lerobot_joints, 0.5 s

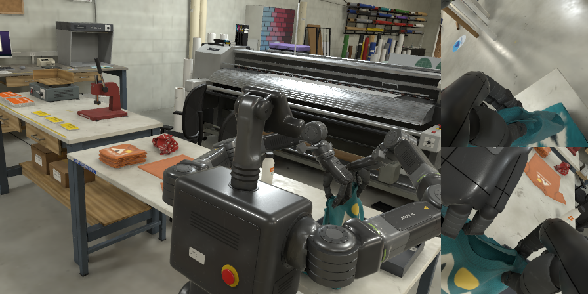R joints 100 25 -80 67 118 -79 -46, 542 -54 266, 0 0 -100, 0 100 0, 3, tips 16 34 125, 22 52 126, 9 52 127, -12 47 122, -27 49 109. L joints 91 21 -66 95 100 -78 -15, 418 -43 265, 0 0 -100, 0 100 0, 3, tips 15 -37 125, 24 -54 126, 4 -55 125, -13 -49 122, -28 -50 109. Torso joints 282. Base. Camera -644 -492 778, 72 62 -31, 67 -74 6
{"right_j1.pos": 100.2, "right_j2.pos": 24.9, "right_j3.pos": -79.9, "right_j4.pos": 67.0, "right_j5.pos": 117.8, "right_j6.pos": -78.7, "right_j7.pos": -46.3, "right_grip.pos": 3, "right_thumb_x.pos": 15.8, "right_thumb_y.pos": 34.0, "right_thumb_z.pos": 124.5, "right_index_x.pos": 21.9, "right_index_y.pos": 52.2, "right_index_z.pos": 126.2, "right_middle_x.pos": 9.0, "right_middle_y.pos": 52.0, "right_middle_z.pos": 127.3, "right_ring_x.pos": -12.4, "right_ring_y.pos": 47.2, "right_ring_z.pos": 122.0, "right_little_x.pos": -27.2, "right_little_y.pos": 49.1, "right_little_z.pos": 109.2, "left_j1.pos": 91.1, "left_j2.pos": 20.8, "left_j3.pos": -65.8, "left_j4.pos": 95.4, "left_j5.pos": 100.0, "left_j6.pos": -78.0, "left_j7.pos": -14.5, "left_grip.pos": 3, "left_thumb_x.pos": 15.0, "left_thumb_y.pos": -36.6, "left_thumb_z.pos": 124.6, "left_index_x.pos": 24.0, "left_index_y.pos": -54.3, "left_index_z.pos": 126.3, "left_middle_x.pos": 3.9, "left_middle_y.pos": -55.4, "left_middle_z.pos": 125.2, "left_ring_x.pos": -12.6, "left_ring_y.pos": -49.0, "left_ring_z.pos": 122.4, "left_little_x.pos": -28.0, "left_little_y.pos": -49.7, "left_little_z.pos": 109.2, "t1.pos": 282.5, "forward.pos": 0.0, "left.pos": 0.0, "turn_left.pos": 0.0}

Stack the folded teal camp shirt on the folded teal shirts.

{"right_j1.pos": 99.2, "right_j2.pos": 28.2, "right_j3.pos": -79.2, "right_j4.pos": 70.5, "right_j5.pos": 118.1, "right_j6.pos": -79.5, "right_j7.pos": -47.7, "right_grip.pos": 0, "right_thumb_x.pos": 18.9, "right_thumb_y.pos": 69.6, "right_thumb_z.pos": 107.9, "right_index_x.pos": 18.5, "right_index_y.pos": 29.1, "right_index_z.pos": 114.8, "right_middle_x.pos": 5.4, "right_middle_y.pos": 38.2, "right_middle_z.pos": 120.2, "right_ring_x.pos": -12.3, "right_ring_y.pos": 47.5, "right_ring_z.pos": 121.5, "right_little_x.pos": -27.6, "right_little_y.pos": 49.4, "right_little_z.pos": 109.2, "left_j1.pos": 91.2, "left_j2.pos": 18.4, "left_j3.pos": -67.1, "left_j4.pos": 96.6, "left_j5.pos": 97.3, "left_j6.pos": -76.2, "left_j7.pos": -9.6, "left_grip.pos": 1, "left_thumb_x.pos": 19.8, "left_thumb_y.pos": -71.5, "left_thumb_z.pos": 107.2, "left_index_x.pos": 19.0, "left_index_y.pos": -34.0, "left_index_z.pos": 117.1, "left_middle_x.pos": 4.1, "left_middle_y.pos": -47.0, "left_middle_z.pos": 121.3, "left_ring_x.pos": -12.1, "left_ring_y.pos": -48.4, "left_ring_z.pos": 121.3, "left_little_x.pos": -27.9, "left_little_y.pos": -49.6, "left_little_z.pos": 109.2, "t1.pos": 282.5, "forward.pos": 0.0, "left.pos": 0.2, "turn_left.pos": 0.0}
